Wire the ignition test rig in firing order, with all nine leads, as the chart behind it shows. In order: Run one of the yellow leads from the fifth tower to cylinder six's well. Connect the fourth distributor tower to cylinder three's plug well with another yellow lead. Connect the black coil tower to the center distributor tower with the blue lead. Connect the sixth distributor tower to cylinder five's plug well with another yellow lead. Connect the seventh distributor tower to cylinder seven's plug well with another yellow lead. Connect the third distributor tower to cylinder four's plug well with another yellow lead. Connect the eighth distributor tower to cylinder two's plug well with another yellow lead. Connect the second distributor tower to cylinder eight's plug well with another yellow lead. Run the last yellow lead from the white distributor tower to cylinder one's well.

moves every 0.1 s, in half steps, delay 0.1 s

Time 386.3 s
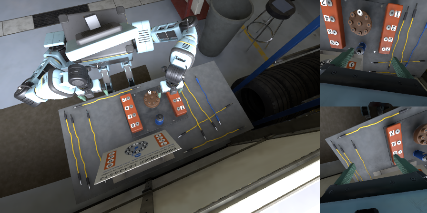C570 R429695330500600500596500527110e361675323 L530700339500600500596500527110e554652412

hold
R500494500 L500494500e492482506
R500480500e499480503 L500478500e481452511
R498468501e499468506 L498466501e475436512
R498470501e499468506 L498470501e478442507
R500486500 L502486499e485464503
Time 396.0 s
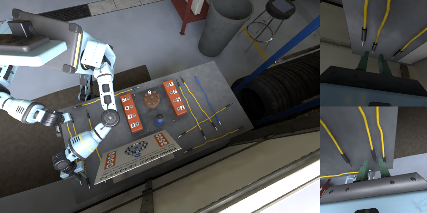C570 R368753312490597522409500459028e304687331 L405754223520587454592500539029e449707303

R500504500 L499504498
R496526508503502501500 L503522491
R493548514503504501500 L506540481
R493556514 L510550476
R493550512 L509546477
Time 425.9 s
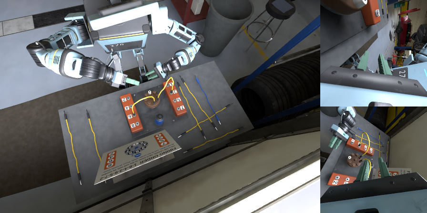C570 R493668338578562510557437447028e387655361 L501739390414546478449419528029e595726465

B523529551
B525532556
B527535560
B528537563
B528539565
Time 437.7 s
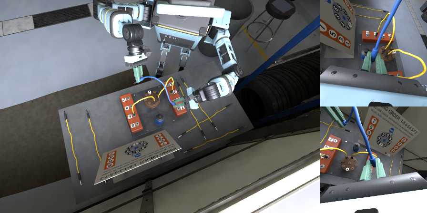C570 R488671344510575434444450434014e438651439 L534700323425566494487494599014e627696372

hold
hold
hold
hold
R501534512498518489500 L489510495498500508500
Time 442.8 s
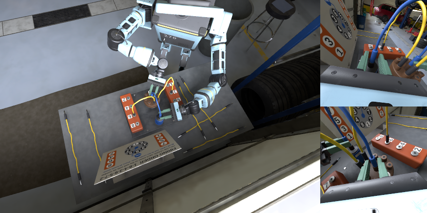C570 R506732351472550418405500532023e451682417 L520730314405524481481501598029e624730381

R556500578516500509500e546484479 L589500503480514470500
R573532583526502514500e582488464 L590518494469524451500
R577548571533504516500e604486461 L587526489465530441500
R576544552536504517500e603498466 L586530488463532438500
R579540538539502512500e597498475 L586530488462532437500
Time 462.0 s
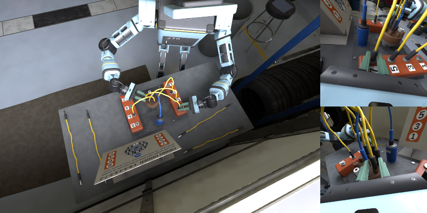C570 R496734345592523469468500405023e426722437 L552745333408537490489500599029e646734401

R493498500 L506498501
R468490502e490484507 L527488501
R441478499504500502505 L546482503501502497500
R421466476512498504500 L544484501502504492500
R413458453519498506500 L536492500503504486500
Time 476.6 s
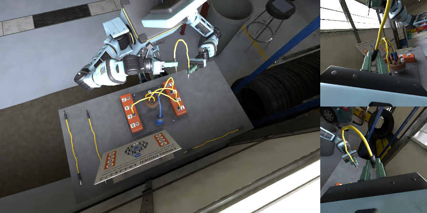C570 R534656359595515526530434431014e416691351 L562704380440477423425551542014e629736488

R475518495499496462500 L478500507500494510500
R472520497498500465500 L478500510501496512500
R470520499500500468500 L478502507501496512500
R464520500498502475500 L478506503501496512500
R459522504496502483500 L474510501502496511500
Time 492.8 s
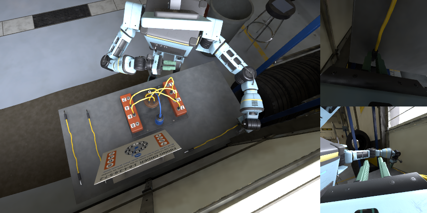C570 R537683375598487487485483403028e427733411 L668763313524593526449489585014e654702375

R461412418488500532500 L482496544511492509500
R454418415499500534500 L475496546511494509500
R447420415508502536500 L466494542510496510500
R444424417513504540500 L457496539508498512500
R442428421516506538500 L445498537507502510500
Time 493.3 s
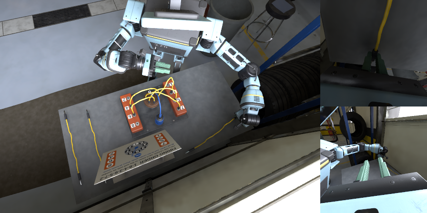C570 R524660352597520488492479403028e428701397 L660762325514593535447477581014e660701382

R441434427518508536500 L436498534507504510500e512492514
R443446434519510535500 L426496531505504511500
R447458444518512534500 L422494531505504511500
R451466446517512532500 L418496532505504511500
R452472450517514532500 L412494533504506509500
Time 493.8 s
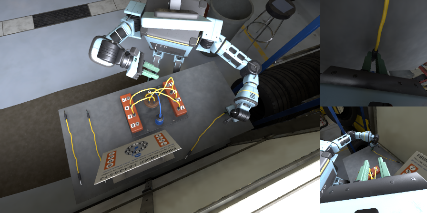C570 R509645336585551487490493401028e439670393 L640761334507592539452469582014e662701384

R450482459517518532500 L405490538504506509500
R451488468516520530500 L407488541505506511500
R457492476514518527500 L418488539504506509500
R470498484510516522500 L438490530503504508500
L469496514
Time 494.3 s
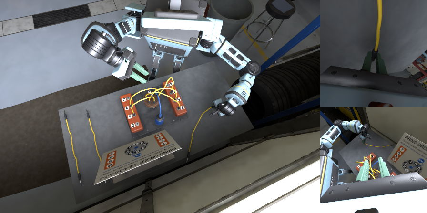C570 R498640329568572485476502403028e454650396 L617758344503591542460463584014e661702383

R496506493 L492500503
hold
R499502498
hold
hold
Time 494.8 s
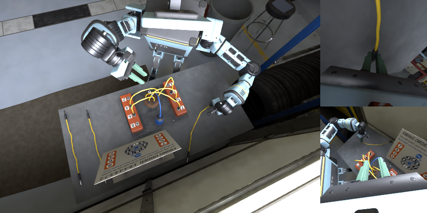C570 R497641328566573484475502403028e455650396 L616758345502591542460462583014e661702383

hold
hold
B500499501
B499498506
B499497514
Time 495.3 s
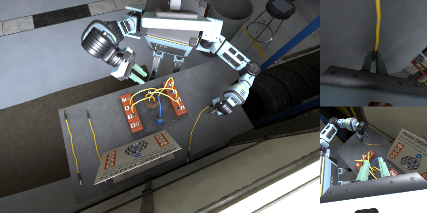C570 R498641328566573485475502403028e455650396 L617758345502591542459462583014e661702384

B498495522
B498493530
B497492538
B497490545
B497488552
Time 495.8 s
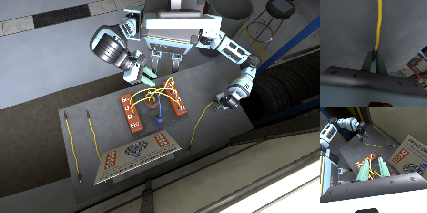C570 R512641326568573493487502401028e461650388 L628758358496591542449462577014e667702402

B496487558
B496486563
B496484568
B495483573
B495482577
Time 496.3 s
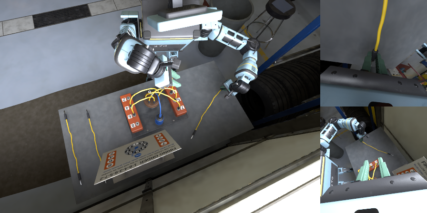C570 R540641327567573510512502401028e475650375 L644758387486591540432462563014e672702439

B495482579
B495482581
B495481582
B495481582
B495481581
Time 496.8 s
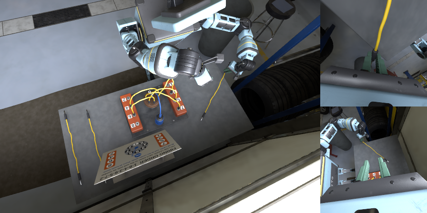C570 R573641338561573530542502409028e497650364 L654758427475591534416462539014e664702485

B495482580
B495482578
B495483575
B496484571
B496485567
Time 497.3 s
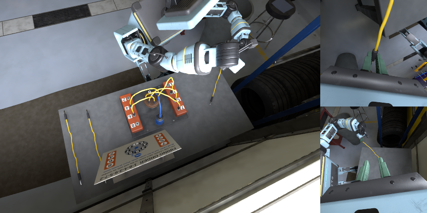C570 R599641358550573546566502425028e520650360 L652758466466591525408462513014e645702525

B496486562
B496487556
B497489549
B497490542
B497492535
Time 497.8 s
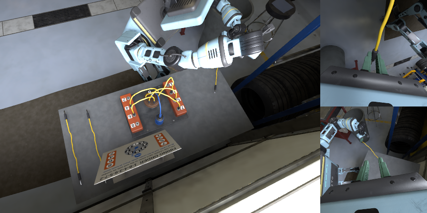C570 R614641375539573555580502440028e536650361 L644758492462591517408462494014e625702548

B498494528
B499496520
B499497511
hold
hold
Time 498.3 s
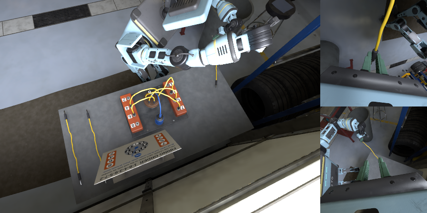C570 R618641381536573558584502446028e541650362 L640758500461591515408462488014e617702555

hold
hold
hold
hold
hold
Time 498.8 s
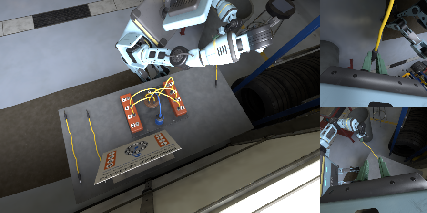C570 R618641381536573558584502446028e541650362 L640758500461591515408462488014e617702555

hold
R507536500488498503500 L494500477500502500500
R516574499475496510500 L489500455499506498500
R522606497461496514500 L487498446499508496500
R523618501452496515500 L488496450500508493500
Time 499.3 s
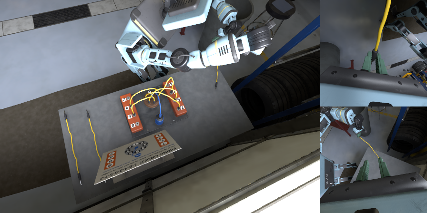C570 R621655381530584545585498447028e543654361 L638758492463591516407463491014e620703550

R521626505449496518500 L487496460498508489500
R518626505449494518500 L489496469497508488500
R513626501452492518500 L490498478497506488500
R508624497456492520500 L492498481497506488500
R504624495459490521500 L493498483495506489500
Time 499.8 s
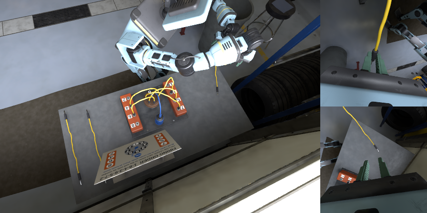C570 R625690381512599503589491456028e549664364 L635757484474595516403474499014e622704547

R505624497463490520500 L495498482495506489500
R502620496467488520500 L496500483495506486500
R496618493472486519500 L495500482495508486500
R490620492476484519500 L495500482495508486500
R486618490480484516500 L494498480494508485500
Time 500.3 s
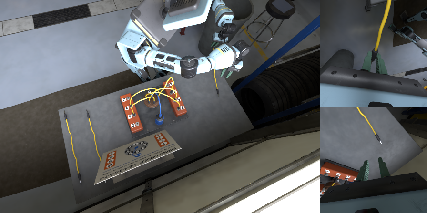C570 R625723380495596474595497469028e556678368 L634757479487598513401486506014e622704547

R482616488483480511500 L494498480494508485500
R478606486489478505500 L495498479494508485500
R478584486492482503500 L496500483494506487500
R482560488496488501500 L497500488496506491500
R491530494497494499500
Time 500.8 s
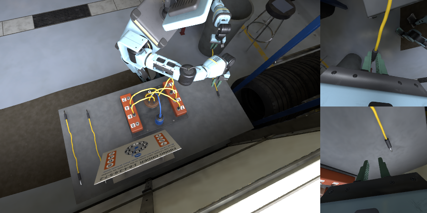C570 R620749376495593463599500486028e554690363 L633756474501600509401499513014e622704546

R496510498500498500500
hold
hold
hold
R532508498500478500500
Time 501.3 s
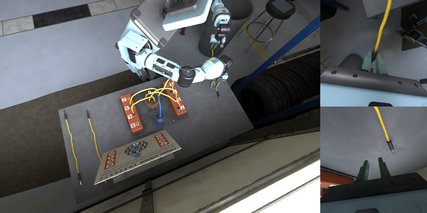C570 R619750376495593463599500487028e554690362 L632756474501600509401500514014e622704546

R563520493500458500500
R571536491500458500500
R563546486499466498500
R545554481499480498500
R526554478499492498500
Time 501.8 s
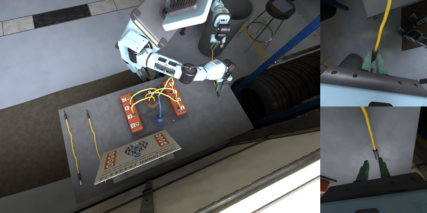C570 R635760373506593463598500517028e558697372 L632757474501600509401500514014e622704546

R514546481
R505532487500500500472
R503516493
R501506497
hold
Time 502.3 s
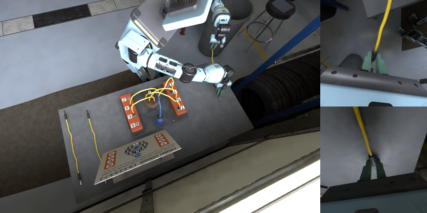C570 R637767370506593463598500518014e559701375 L632756474501600509401500514014e622704546

R503496501498500497500 L502496499
R518472502490496490500 L506476498498496501500
R538440506481492476500 L508452497495494503500
R557410517474486462500 L502446499495496506500
R572394528469480451500 L493450500496500508500e501476504
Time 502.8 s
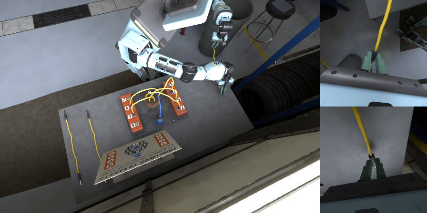C570 R644755371525585453596486525014e559695374 L633748474498600506401497511014e622701546

R576386540471474447500 L489456498496502508500
R571384548477468448500 L486460497494504509500
R563386554483464451500 L483464500495506511500
R555384559487460453500 L483464500497506509500
R546380561492456457500 L483466500496506508500
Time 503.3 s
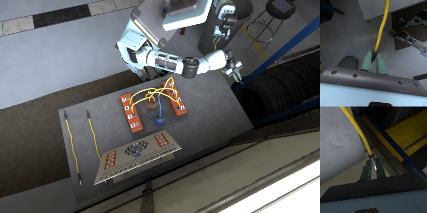C570 R663724385573551454568454556014e558681372 L629737474490599502402490515014e622697547

R537378557494456463500 L481468501495508506500
R523372548495456467500 L481466503493508507500
R509374538496454473500 L482464505493508507500
R496374529501452480500 L483462507490508507500
R485378525504452488500 L485460506490508507500
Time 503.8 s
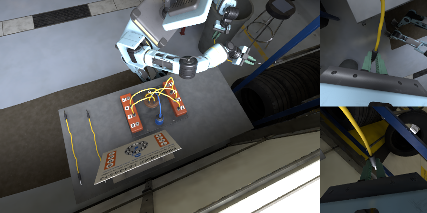C570 R668690397596526490524442578014e550669362 L624728475484599496404485523014e621695550

R471388522513454494500e448440458 L486458507490508507500
R461400521519456499500e444428471 L488458508489506505500
R460418515524464500500e448430484 L492466506489506502500
R464436508526476502500e457442493 L495476503492504503500
R479464502518486502500e474464498 L496486501497502502500
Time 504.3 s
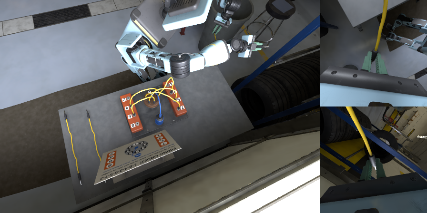C570 R658665402594521528496429570014e537652355 L622718477480597488406484530014e619692554

R494484499e490486500
Re498498501 L502500499
hold
hold
hold
hold
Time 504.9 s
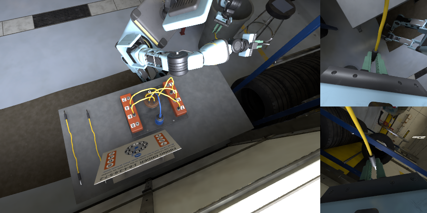C570 R658663402593521531494427568014e535650355 L621717476479597488406484531014e619692553

R500502500 B500499499
B498497499
B497494498
B496492496
B494489495
B493487494
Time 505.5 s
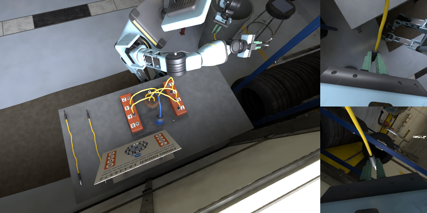C570 R654663399593521530495427568014e531650353 L619717474479597488406484531014e617692550

B492484493
B490482492
B489480491
B488478490
B487475489
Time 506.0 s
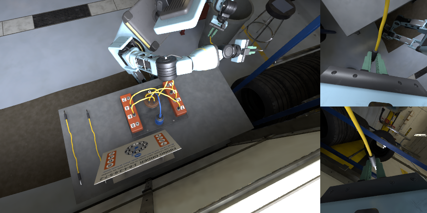C570 R643663389594521527497427568014e517650346 L610717465479597489407484534014e609692541

B486473488
B484472487
B483471487
B483468486
B482466485
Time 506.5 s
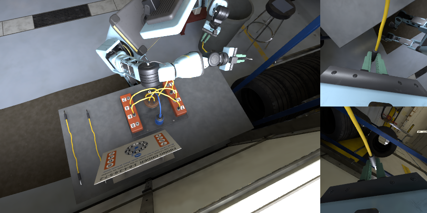C570 R624663374595521522500427568014e495650337 L594717451478597490409484539014e597692526

B481466484
B481465484
L499500503 B480464484
B480463483
B479462482
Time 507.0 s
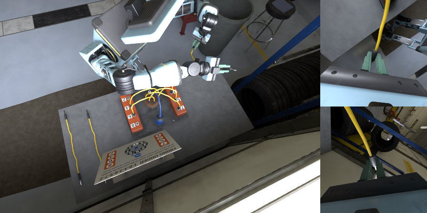C570 R598663356596521517504427568014e467650327 L574717435478597491412484544014e581692510

B479461483
B479460483
B478460482
B478461482
B478461482
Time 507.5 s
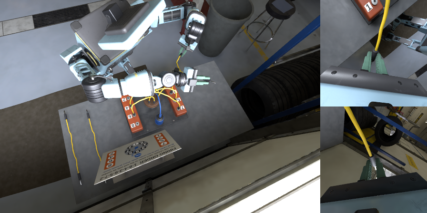C570 R569663338597521510509427567014e436650318 L550717418477597493415484550014e562692493

B479461482
B479461483
B479462483
B479462483
B480463483
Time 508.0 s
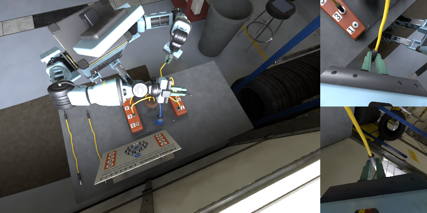C570 R539663322598521503513427567014e406650311 L525717404477597494418484555014e542692477

B481465484
B482466485
B482467485
B483468486
B484471487
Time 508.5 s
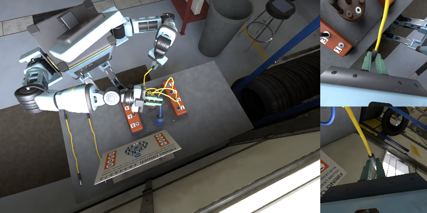C570 R511663310598521498517427566014e378650307 L502717392477597496422484560014e524692464

B485472488
B486474488
B487476489
B488478490
B489480491
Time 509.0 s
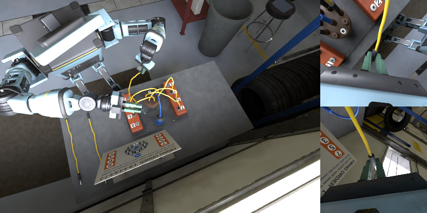C570 R490663302598521493520427565014e358650304 L484717384476597497425484564014e510692456

B490482492
B492485493
B493487494
B494490495
B496492496
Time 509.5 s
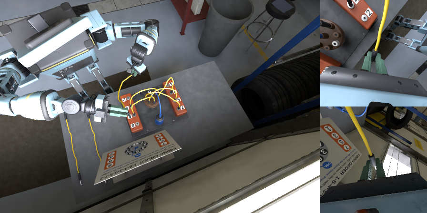C570 R477663297597521491522427564014e346650304 L474717380476597497426484566014e502692451

B497494498
hold
hold
hold
hold
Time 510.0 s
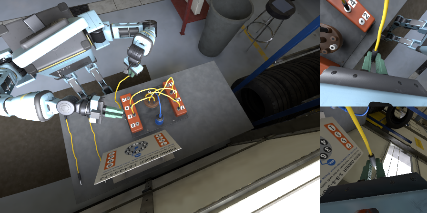C570 R474663297597521490522427564014e343650304 L471717379476597498427484566014e501692450

hold
R498500501502500499500
R500500500
hold
hold
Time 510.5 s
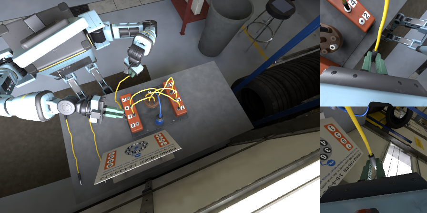C570 R474663296597520490522426564014e343650303 L471717379476597498427484566014e501692450

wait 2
R500504500503502501500
R499522498520506508500e503512493 L508498497501502504500
R494544499540510516500e504524488 L515496494500506510500
R490564510558502518500e499548474 L523494494497508517500
R481578522569492513500e491578458 L527494494496508522500
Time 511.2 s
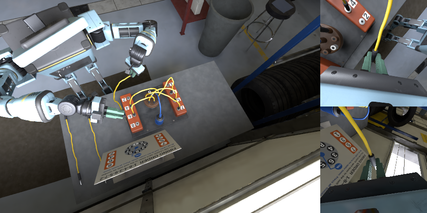C570 R473670297595530491531417546014e344656300 L474717378471596498430480568014e501693451

R476580528575482500500 L532492493494508523500
R474576532575480485500 L530490491491508523500
R478572532574488477500 L526488492490506521500
R483574536574498474500 L524488493490504521500
R484574552576504473500 L525492495489504522500
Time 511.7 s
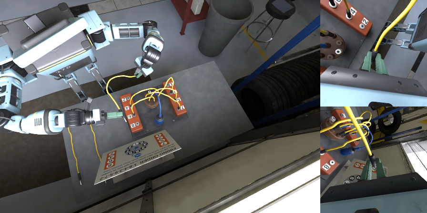C570 R467691305596517522521403485014e337690289 L481714376451587494440471575014e500694451

R482568570575506476500e487578499 L525498495487504523500
R477562583573508482500e498550504 L525512498484506523500
R473562588569512492500e507542507 L528524498480506521500
R475566585565520504500e524524510 L528534491475502520500
R481574576561528519500 L524540481467496520500
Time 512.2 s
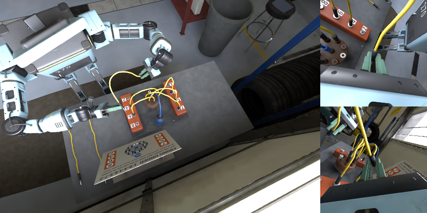C570 R461709325598488513502434425014e337704290 L489717375434573484450472582014e500698454

R494572562559534530500 L519534463462486516500
R509568552556536537500 L513522445457474512500
R517558556556536539500 L511504430456462513500
R519550567557534541500 L510492423459454514500
R517548564547526533500 L511498434467460512500
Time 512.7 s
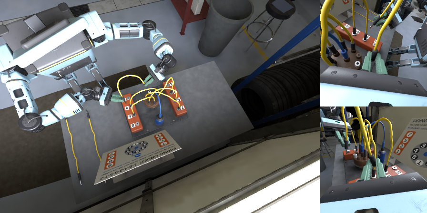C570 R462727343597519483486482403014e357706300 L493723361433550446435494575014e498702462

R513548547532516522500 L510514457478470510500
R505536525518508512500 L506520477489482505500
R501514509 L502510492
R501502502503500501500
R500500500 L500500500500500500500
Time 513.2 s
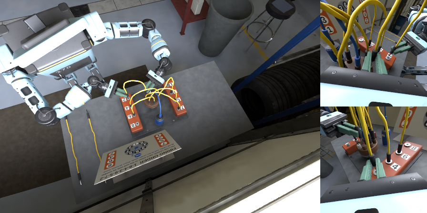C570 R464735351590537479477499403014e364710305 L495725353443538428422500562014e497704464

R500500500500500500500 L500500500
hold
hold
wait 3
R500508500 L498504501498500501500
R497516499500502500500 L498510501
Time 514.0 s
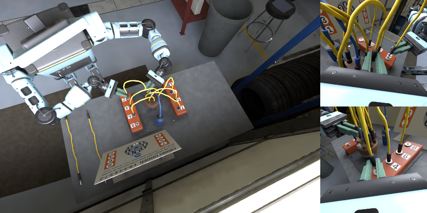C570 R464736351590537479477500403014e364710305 L495725353442538427422500562014e497704464

R497522499 L498518501497502499500
R500524500501500502500 L499522498
R503532501 L499532498502500499500
R502546499501500504500 L500546500e501504494
R501550497501500504500 L500554500505500497500
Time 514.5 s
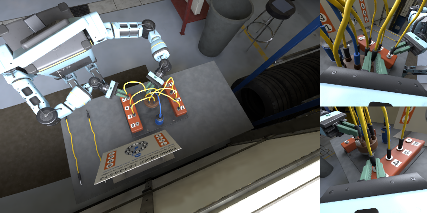C570 R464742352590538478477500403014e363714306 L495730353442537427422501562014e496705464

R499552498500500507500 L497556499507500496500
R501546497 L499548498508500497500
R501532497
R501526497 L499530498506502498500
R501518497503500508500 L499522498
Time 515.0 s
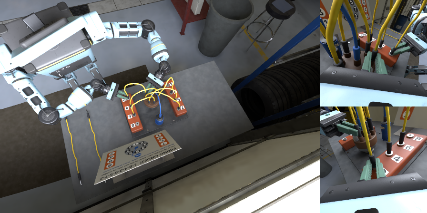C570 R464746352590537478477500403014e363717307 L495734353443537427422501562014e496706464

R501508497502500503500 L498510497504502499500
R499496498 L498498497501500502500
R499494498501500502500 L498496497
hold
hold
